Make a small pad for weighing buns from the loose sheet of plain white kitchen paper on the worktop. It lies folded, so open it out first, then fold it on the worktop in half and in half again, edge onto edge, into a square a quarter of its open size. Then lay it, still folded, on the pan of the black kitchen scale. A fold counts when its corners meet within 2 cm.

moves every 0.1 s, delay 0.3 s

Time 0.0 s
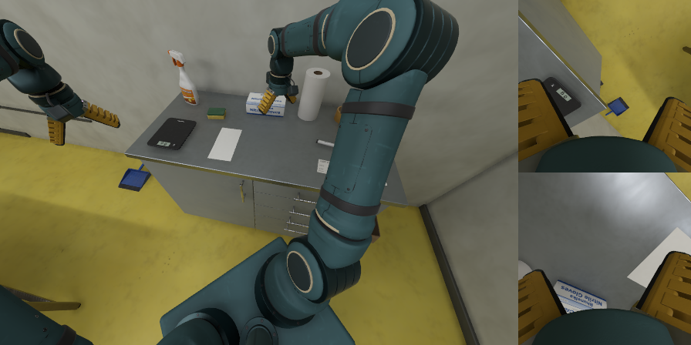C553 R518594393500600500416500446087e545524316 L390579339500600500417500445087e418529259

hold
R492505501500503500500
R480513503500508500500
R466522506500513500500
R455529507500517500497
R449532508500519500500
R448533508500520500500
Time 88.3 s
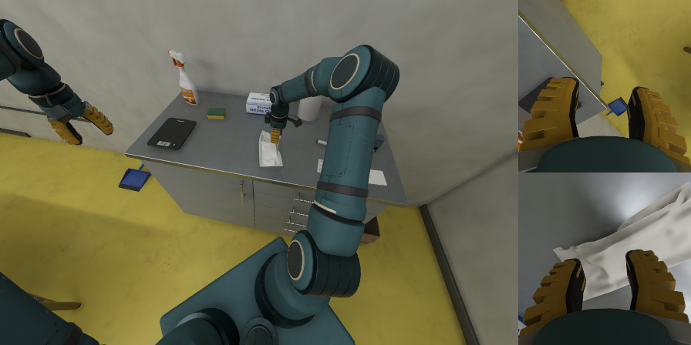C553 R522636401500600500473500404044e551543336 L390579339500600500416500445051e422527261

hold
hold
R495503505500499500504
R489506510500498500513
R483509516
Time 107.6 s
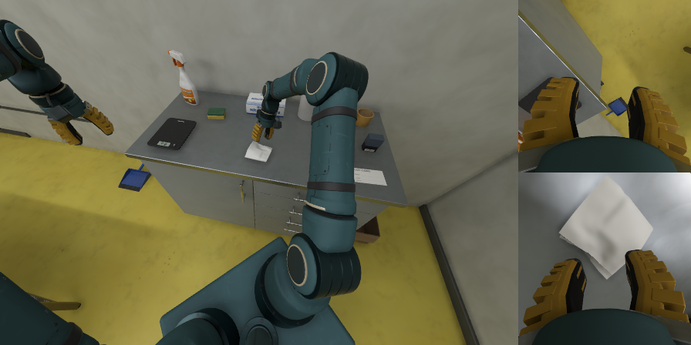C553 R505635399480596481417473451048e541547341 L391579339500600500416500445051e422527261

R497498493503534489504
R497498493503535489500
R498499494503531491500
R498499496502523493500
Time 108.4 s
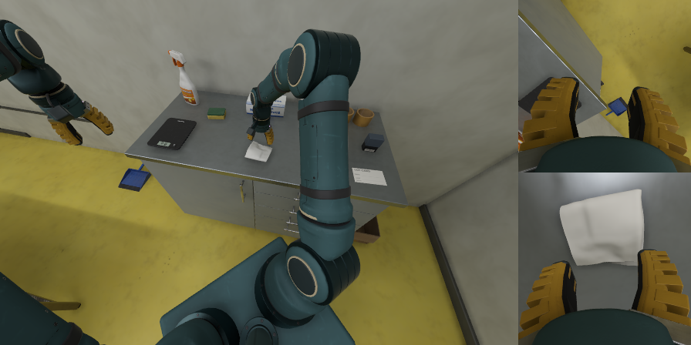C553 R503634394499600500406499534061e528535331 L390579339500600500416500445051e422527261

R502512507
R504524513
R504528513
R503525509
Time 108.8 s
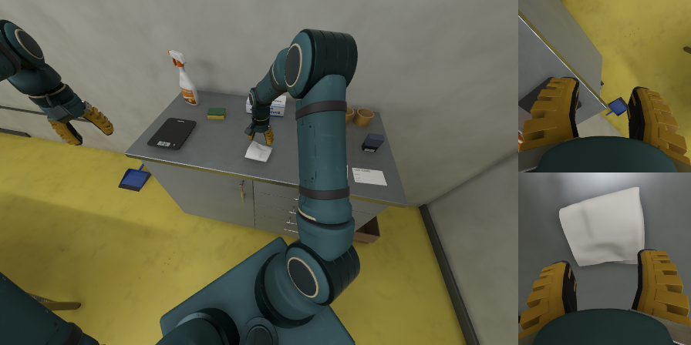C553 R503634394500600500407500537061e527535330 L390579339500600500416500445051e422527261

R501520504
R500518500
R500511500
hold
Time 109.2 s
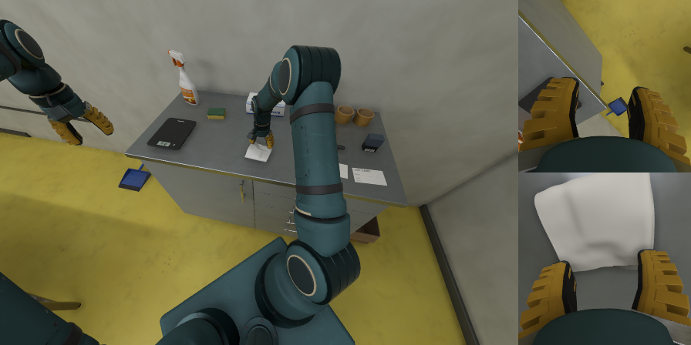C553 R504645399500600500407500537061e525542337 L391579339500600500416500445051e422527261

hold
hold
hold
R500501500
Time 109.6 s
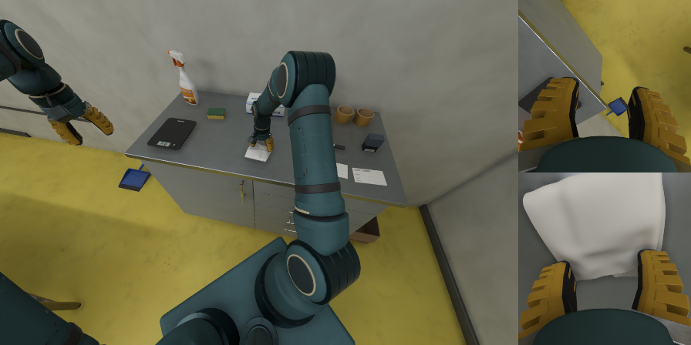C553 R504649399500600500407500537061e524544339 L391579339500600500416500445051e422527261

R500503500
R500505500
R500506500
R500506500
R500500500
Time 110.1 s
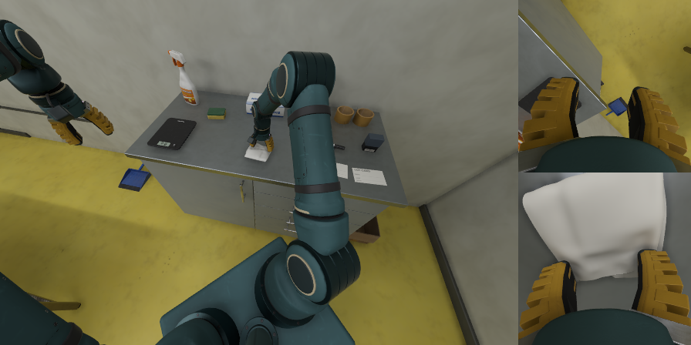C553 R504650399500600500407500537061e524545339 L390579339500600500416500445051e422527261

hold
hold
hold
hold
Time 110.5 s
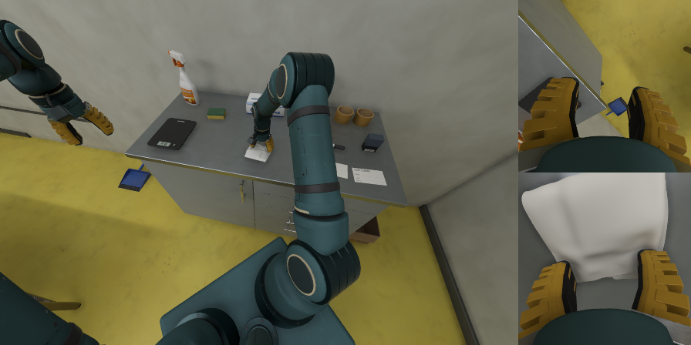C553 R504650399500600500407500537061e524545339 L390579339500600500416500445051e422527261

hold
R499500499
R496501496
R493501492500499500500
R490501488
